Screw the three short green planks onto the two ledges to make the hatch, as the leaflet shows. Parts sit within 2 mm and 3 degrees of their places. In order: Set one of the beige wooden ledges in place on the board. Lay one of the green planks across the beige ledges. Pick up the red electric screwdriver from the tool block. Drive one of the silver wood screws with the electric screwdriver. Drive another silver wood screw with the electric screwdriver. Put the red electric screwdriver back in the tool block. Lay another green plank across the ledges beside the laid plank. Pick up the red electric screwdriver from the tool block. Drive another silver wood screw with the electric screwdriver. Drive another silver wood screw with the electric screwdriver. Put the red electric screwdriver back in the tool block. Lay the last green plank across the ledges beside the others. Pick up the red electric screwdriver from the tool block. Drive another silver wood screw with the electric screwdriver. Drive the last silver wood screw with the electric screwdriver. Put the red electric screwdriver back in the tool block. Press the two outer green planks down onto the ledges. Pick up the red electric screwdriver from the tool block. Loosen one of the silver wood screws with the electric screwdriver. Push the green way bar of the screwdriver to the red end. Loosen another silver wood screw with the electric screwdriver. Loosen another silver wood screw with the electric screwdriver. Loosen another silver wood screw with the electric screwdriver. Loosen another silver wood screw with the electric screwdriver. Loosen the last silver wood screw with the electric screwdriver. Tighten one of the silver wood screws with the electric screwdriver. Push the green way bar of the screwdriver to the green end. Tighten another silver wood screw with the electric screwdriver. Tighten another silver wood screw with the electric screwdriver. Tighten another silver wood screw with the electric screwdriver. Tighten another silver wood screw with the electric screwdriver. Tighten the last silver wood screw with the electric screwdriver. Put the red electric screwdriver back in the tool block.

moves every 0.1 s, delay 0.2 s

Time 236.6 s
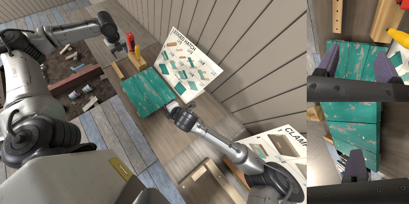C568 R515632302463564567539576449000e598603222 L449614383503599515583490555066e382565329 E541568

R481481492508498511500 L513494546490500499500
R487487494506499507500 L515501545490500498500
R494494497504500504500 L514505541491501498500
L512505536491501499500
R500500500 L510505530492500499500
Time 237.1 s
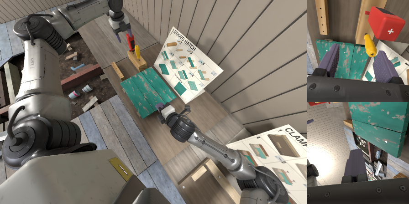C568 R506623298451547574526588461000e595613218 L456609407507600498583495555066e406563341 E541568

L509504525495500499500
L505503517497500500500
L502503507
hold
hold
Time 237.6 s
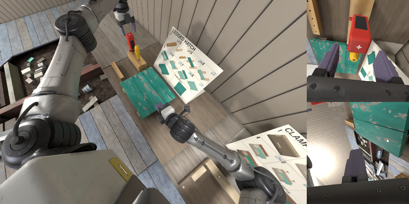C568 R506623298451547574526589461000e595613218 L460610418509599488583499555066e430565346 E541568

hold
hold
L500511501499500500500
L499522502
L500527501
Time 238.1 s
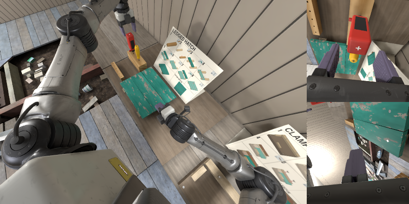C568 R506623298451547574526589461000e595613218 L459612418508599488583500555066e431566346 E541568

L500527500
L500523500
L500517500
L500509500
hold
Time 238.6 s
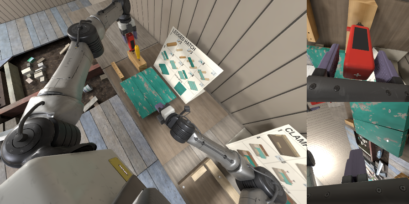C568 R506623298451547574526588461000e595613218 L459624419508599488583500555066e433571346 E541568

L500500500
L500500500500500500465
hold
hold
hold
hold
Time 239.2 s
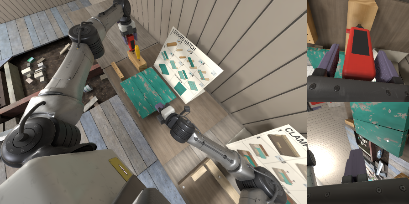C568 R506623298451547574526589461000e595613218 L459626418508599488583500555058e433573346 E541568

hold
hold
hold
hold
hold
L500487500
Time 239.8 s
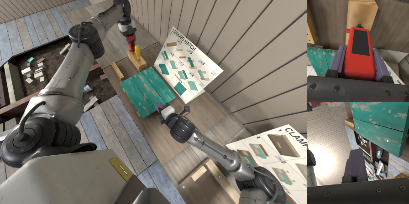C568 R506623298451547574526589461000e595613218 L459626418508599488583500555042e433573346 E541568

L500472500
L499459501
Re500500500 L498454500e492475500
L494464490e472480498
L490479479e453487494
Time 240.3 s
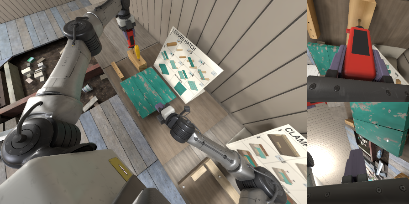C568 R506623298451547574526589461000e595613218 L459613418508599488583500555042e430565346 E541568

L487488471
L487493463500500500500
L488496456
L499498452
L513499451499500500500
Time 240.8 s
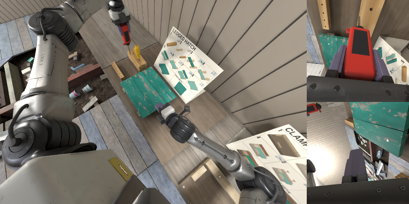C568 R506623298451547574526588461000e595613218 L454604404507599489583500555042e402561340 E541568

L525499453
L530499456
L532500458e499498499
L533500458e504498502
L534499458e509497504
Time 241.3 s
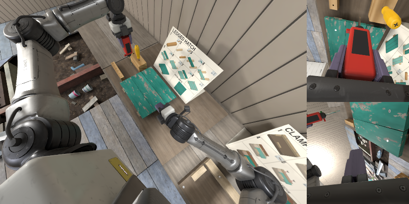C568 R506623298451547574526588461000e595613218 L462604381507599489583500555042e394562336 E541568

L535500459
L534500459
L534500458
L534500458
L534500459
